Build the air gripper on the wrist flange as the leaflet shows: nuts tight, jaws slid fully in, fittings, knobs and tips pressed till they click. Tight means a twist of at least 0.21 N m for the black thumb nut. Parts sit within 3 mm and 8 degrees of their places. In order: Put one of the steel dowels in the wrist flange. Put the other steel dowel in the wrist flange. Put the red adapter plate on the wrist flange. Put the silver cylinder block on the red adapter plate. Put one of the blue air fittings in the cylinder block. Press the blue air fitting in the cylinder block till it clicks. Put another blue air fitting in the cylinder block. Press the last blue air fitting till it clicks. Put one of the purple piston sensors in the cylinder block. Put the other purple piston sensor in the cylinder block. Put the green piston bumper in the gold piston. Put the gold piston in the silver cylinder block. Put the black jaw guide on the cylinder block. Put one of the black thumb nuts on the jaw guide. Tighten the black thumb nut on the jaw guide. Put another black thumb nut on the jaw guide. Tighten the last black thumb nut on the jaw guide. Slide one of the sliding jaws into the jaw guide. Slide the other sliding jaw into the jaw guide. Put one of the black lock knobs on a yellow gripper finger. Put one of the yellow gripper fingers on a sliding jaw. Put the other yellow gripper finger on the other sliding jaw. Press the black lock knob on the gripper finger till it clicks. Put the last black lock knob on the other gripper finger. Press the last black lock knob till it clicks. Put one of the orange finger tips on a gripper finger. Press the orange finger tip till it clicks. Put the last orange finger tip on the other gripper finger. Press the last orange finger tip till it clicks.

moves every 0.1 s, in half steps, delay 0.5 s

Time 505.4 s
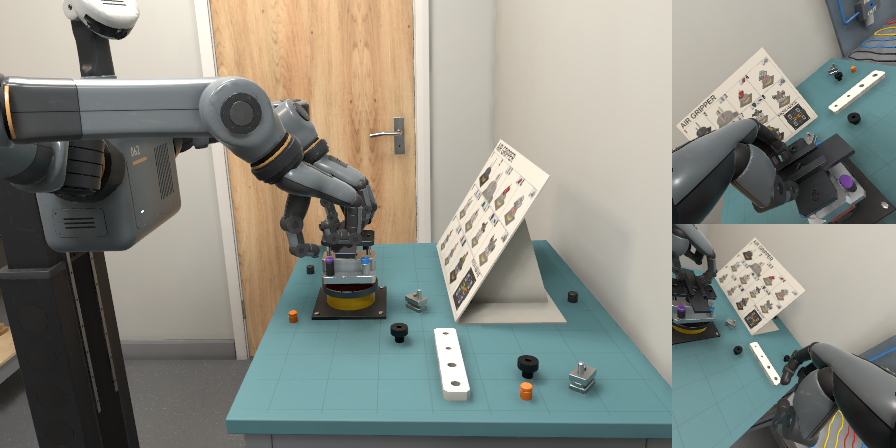C516 R493560422499600501594501535008t517529607i525564609m506544574r487540567e382506400 L500574510500600501400500510028t516475623i526430624m506430625r486457556e469531604

Lt506466487i499517495m500518493
L498498500
hold
hold
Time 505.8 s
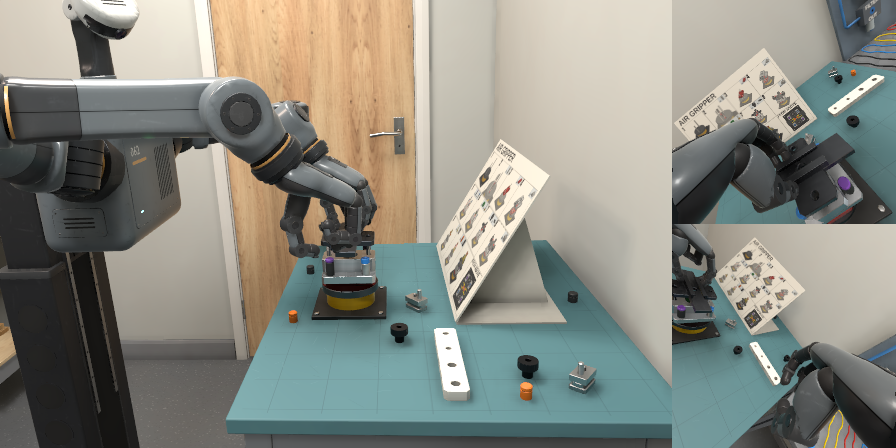C516 R493560421499600501594501535008t517529607i525564609m506544574r487540567e382506400 L500575510501600492400502509028t516475623i526430624m506430625r486457556e467534608

hold
hold
L500498502
hold
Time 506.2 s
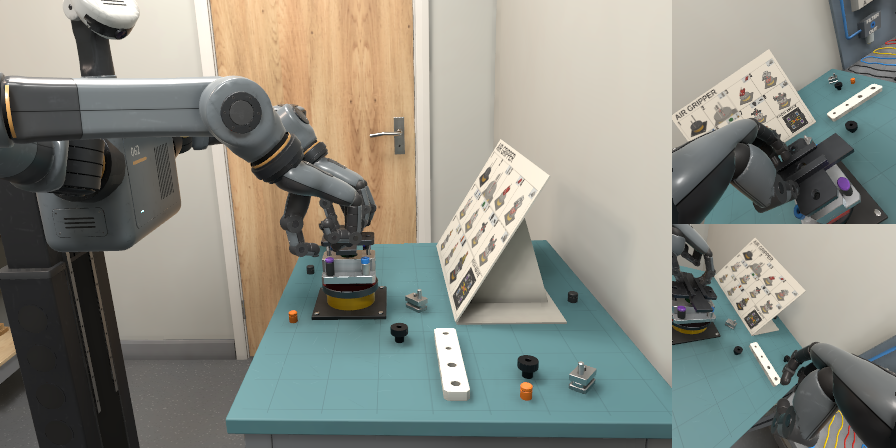C516 R493560421499600501594501535008t517529607i525564609m506544574r487540567e382506400 L500575510501599489400502509028t518475623i526430624m506430624r486457556e466535610

hold
hold
hold
hold
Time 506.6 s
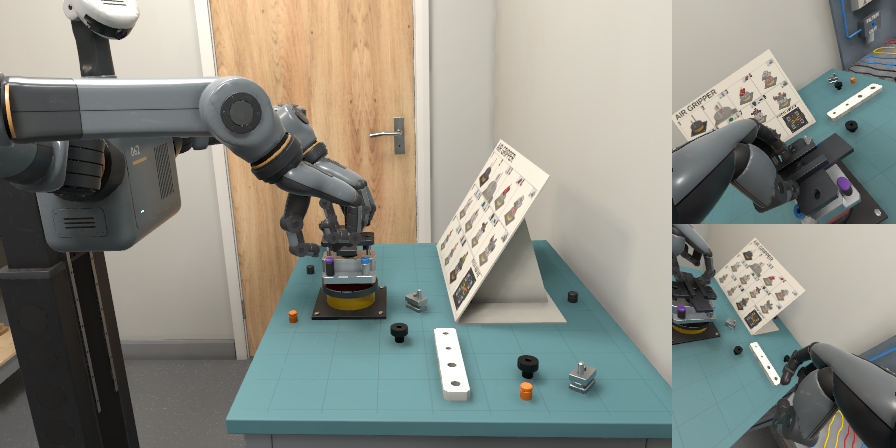C516 R493560422499600501594501535008t517529607i525564609m506544574r487540567e382506400 L500575510501599489400502509028t518475623i526430624m506431624r486457556e466534610

L498498500t503466486m500517493
L498500500498502500500
L498504500
L500508502
L500510500500500500500
L500510500
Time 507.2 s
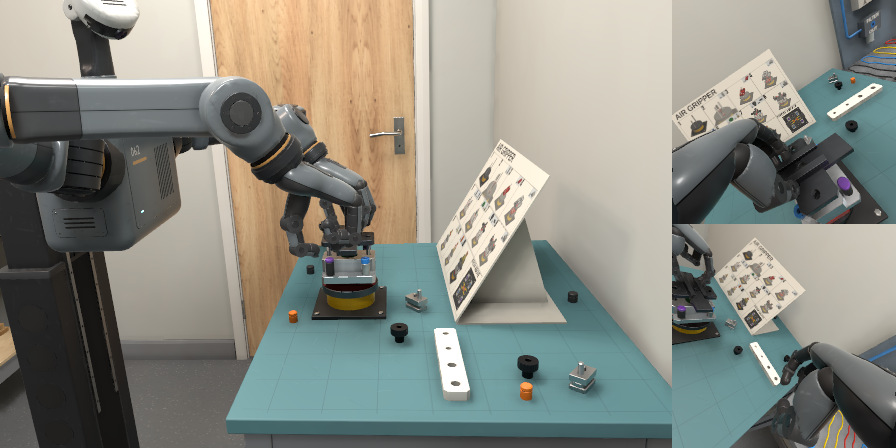C516 R493560422499600501594501535008t517529607i525564609m506544574r487540567e382506400 L500575510501599489400502509028t518475623i526430624m506431624r486457556e466535610

L500508500
L500508500
L498508500
L498510502
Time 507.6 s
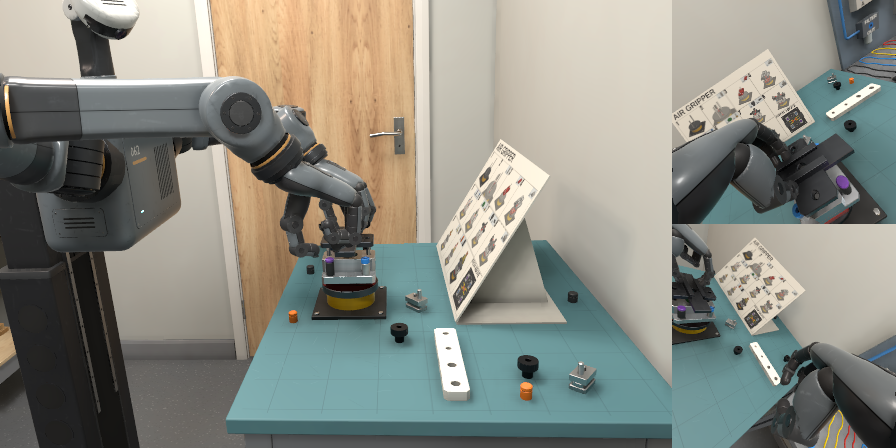C516 R493560422499600501594501535008t517529607i525564609m506544574r487540567e382506400 L500576510501599488401502510028t517475623i526430624m506430624r486457556e466536610

L500510502
L500508500
L500508500
L500506500
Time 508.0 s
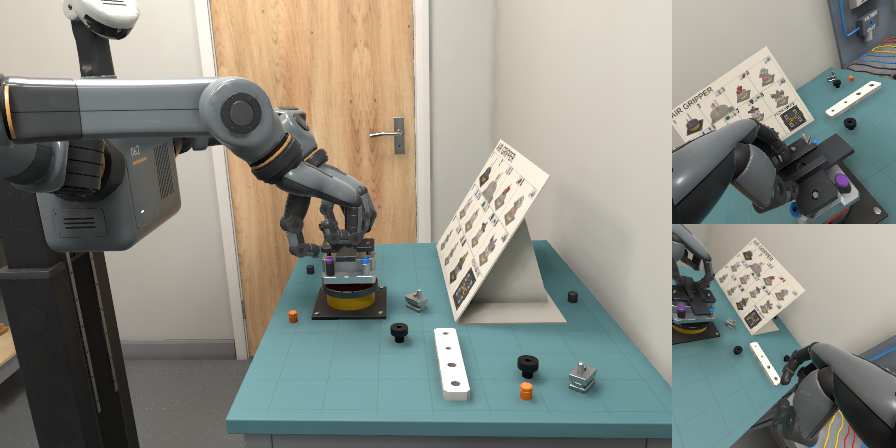C516 R493560422499600501594501535008t517529607i525564609m506544574r487540567e382506400 L500578510501599488401502510028t517475623i526430624m506430624r486457556e466537610

hold
hold
hold
L498502500t503474492i499513497m500513495
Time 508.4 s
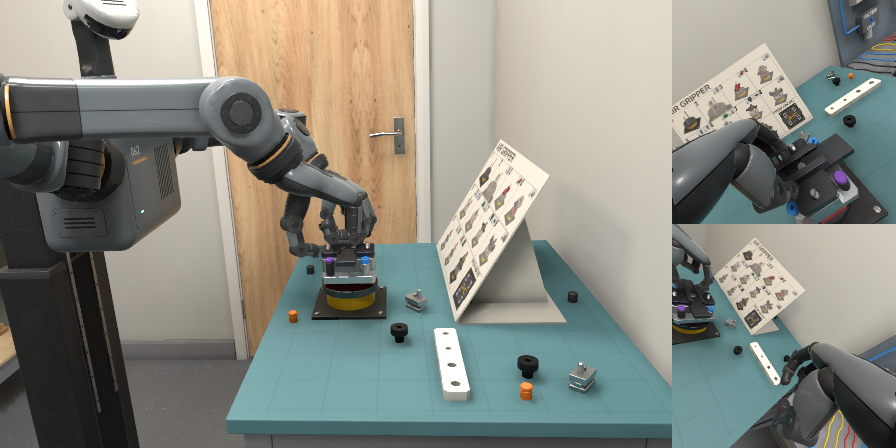C516 R493560422499600501594501535008t517529607i525564609m506544574r487540567e382506400 L500581510501599488401502510028t517475623i526430624m506430624r486457556e466538610

Lt501491498i500504499m500505499
Lt500501500i500499500m500499500
Lt500501500i500499500m500499500
Lt500502500i500499500m500499500
Lt500502500i500498500m500498500
Lt500507500i500495500m500495500r500501502
Lt500507500i500495500r500501505
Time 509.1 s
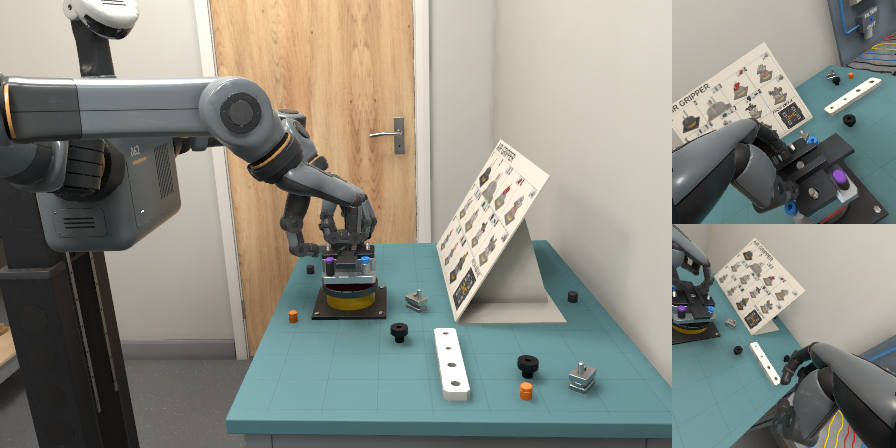C516 R493560422499600501594501535008t517529607i525564609m506544574r487540567e382506400 L500581510501599488401503510031t517476623i526429624m506429625r486457556e466538610

L500500502t500507501i500497500m500498500r500502506
Li500501500r500502506
Lm500501500r500501505
hold
Lr500500502
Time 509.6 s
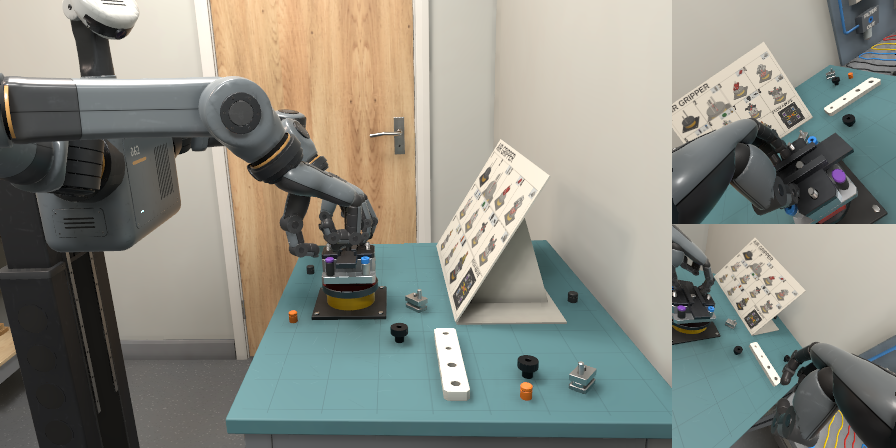C516 R493560422499600501594501535008t517529607i525564609m506544574r487540567e382506400 L500581510501599488401502510040t517481623i526424625m506424625r487458559e466538610

Lt501501500
hold
Lt501500500
Rt500497504i500505505m500500504
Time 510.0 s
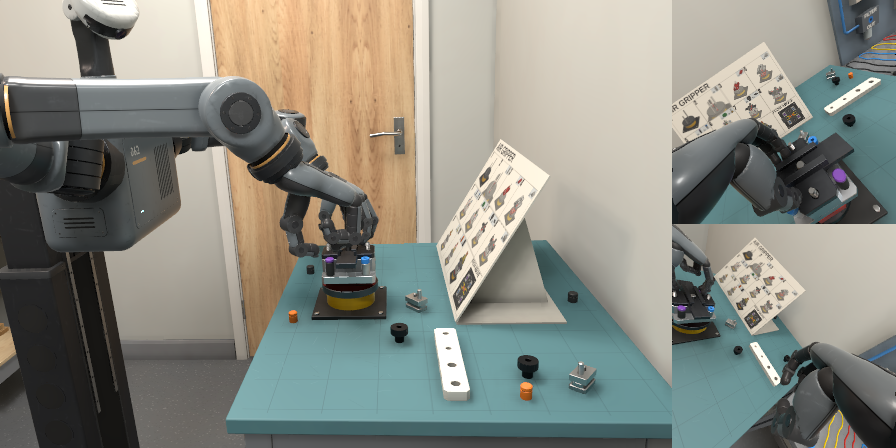C516 R492560422499600501594501535008t517529607i525564609m506544574r487540567e382506400 L500581510501599488401502510043t517484624i526424625m506424625r487460566e466538610

Rt499486513i501517514m500504522
Rt499472516i503532515m500526542
Rt500466510i503532508m500549542 Lt500499500
Rt501474502i502524500m500557526
Rt501486498m500536507
Rt500494498m500519500
Rt500497499 Lt500498500
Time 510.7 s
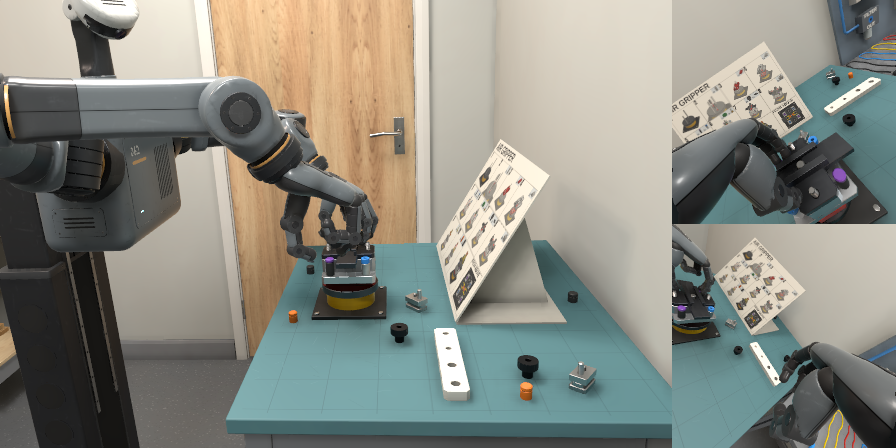C516 R492560422499600501594501535034t516515620i527583624m506549599r487540567e382506400 L500581511501599488401502510043t517484624i526424625m506424625r487460566e466538610

hold
hold
hold
hold
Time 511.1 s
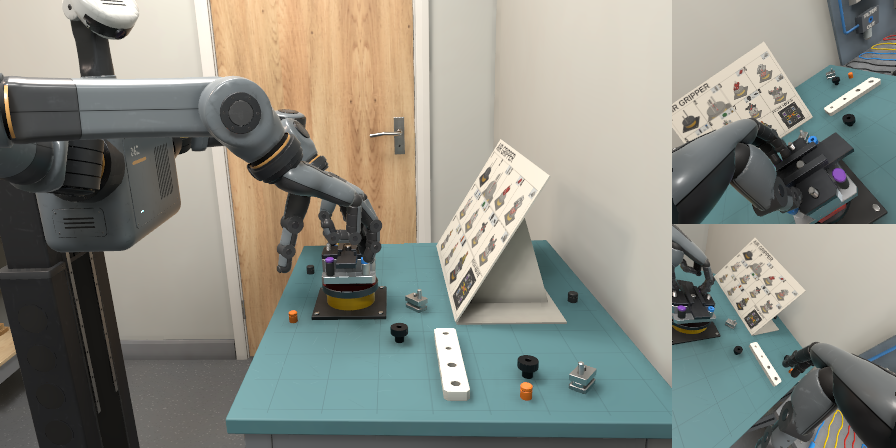C516 R492560422499600501594501535096t517489622i529606623m506604625r487540567e382506400 L500581510501599488401502510042t517483624i526424625m506424625r487460566e466538610

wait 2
Lt500498499
hold
R503502505t500511502i499492502m500496500 L500496500
R509510516t500516502i499486502m500490500 L500480500
R516522530500502500500t500517501i499485501m500488500 L501460506t500501501
R526532544500504500500t500513500i499490499m500488500 L504446523502500500500e495462515
R534540556498506500500t500512500i499491499m500488500 L505442544
R542550568498508498500t500511500i499489500m500488500 L510450573504500501500
R546554577498508498500t500509500i499488500m500488500 L511462596504500499500
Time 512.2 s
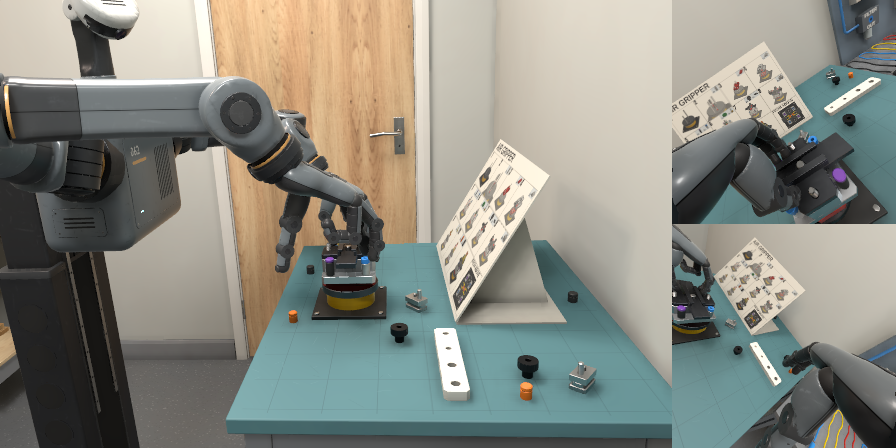C516 R493560422499600501594501535094t517493623i529602625m506605625r487540567e383506400 L499581510501599488401502510040t517481623i526424625m506424625r487460566e466538610

R547558581500510498500i499495500m500488500 L511470606504500499500
R547556581500510498500i500495500m500495500 L511472606506500501500
R547556579500510498500t500498500i500499500e586532509 L514472605506500501500e420456562
R548558577498510498500t500504500i500496500m500499500r500500499e585534515 L516472603506500501500
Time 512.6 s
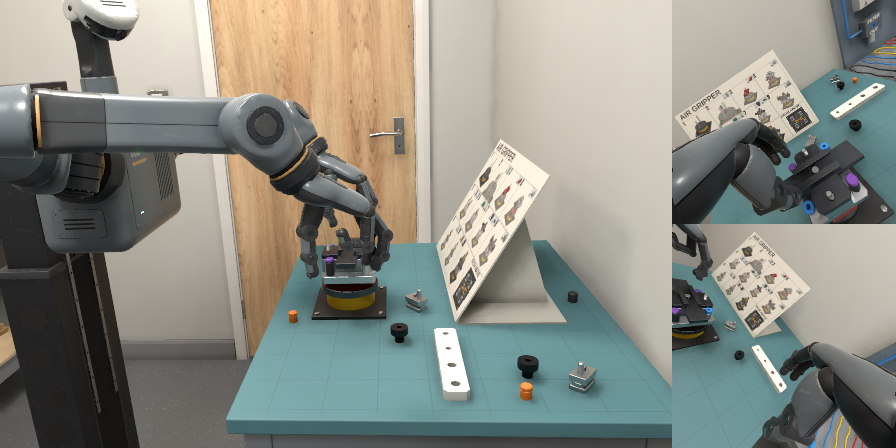C516 R499567432498600500595502532060t517511624i527586624m506589625r487540567e393509399 L500570517501599489401502510041t517482624i526424625m506424625r487460566e462530618

R548556575498510498500t500501500i500499500m500498500r500500501 L514472605506500501500
R542556568500508498500t500506499i500497499m500496499r500500499 L513474607506500501500
R526558544500506498500t500499500i500501500m500499500r500500501 L511472606506500501500
R512560521500504498500t500499500i500501500 L510472602506500501500
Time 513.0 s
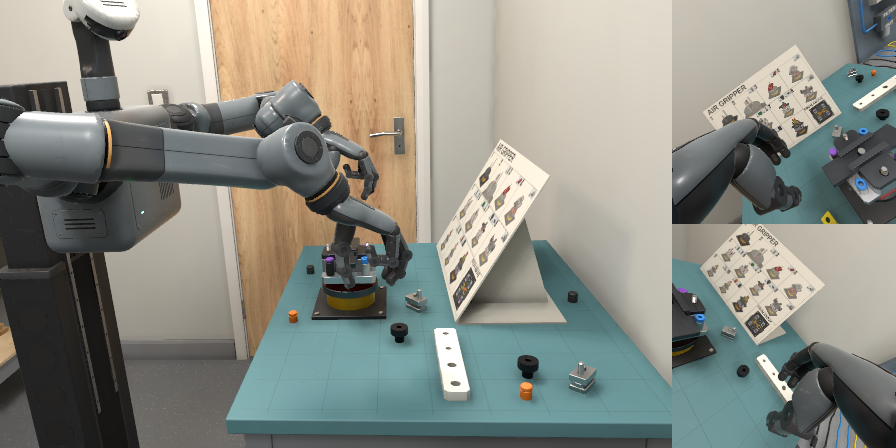C516 R509580450498600501597501526043t517518624i526576625m506577625r487540567e410515399 L503563540501600493401502510041t517482624i526424625m506424625r487460566e446523634

R505552505 L508478593
R502538498500502498500 L506492581504498501500
R500520498 L507514558
Rr500500499 L505528536502500500500
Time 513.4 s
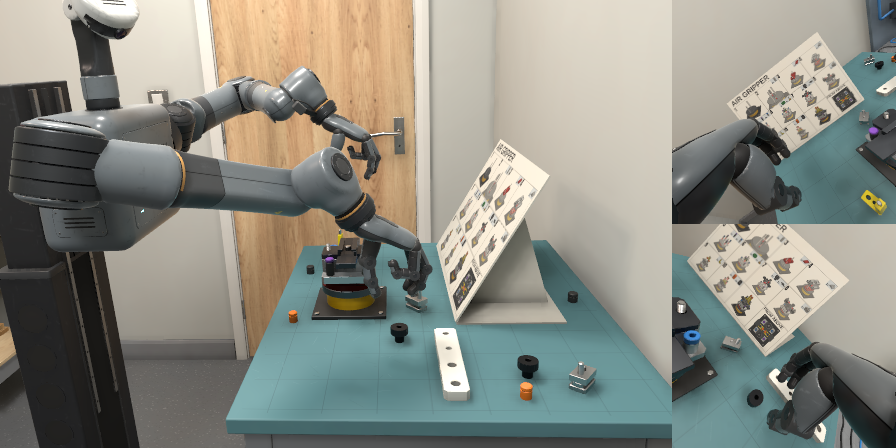C516 R517592465498600501598502520037t517521623i526574624m506575624r487540566e425524404 L506558562501600497401501510041t517482624i526424625m506424625r487460566e427514643

L503520515
hold
L500500498
hold
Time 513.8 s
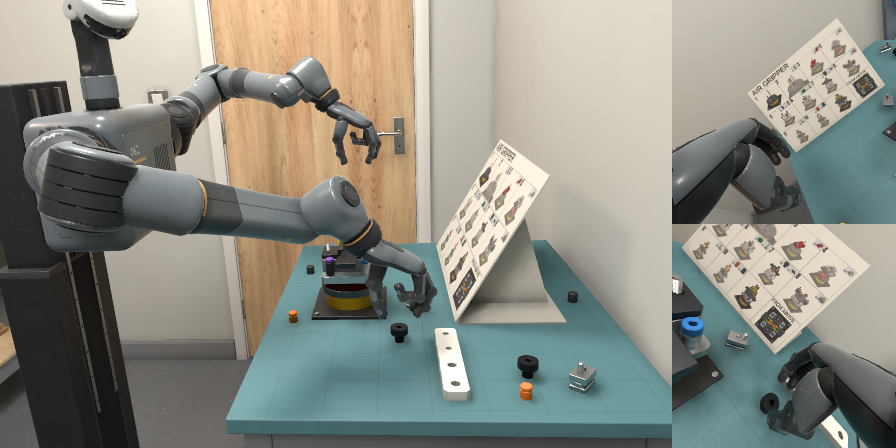C516 R518602466499600501598501518040t517519623i526575624m506575625r487540567e427529405 L508554581500600500400500510041t517482624i526424625m506424625r487460566e414508645

hold
hold
hold
hold
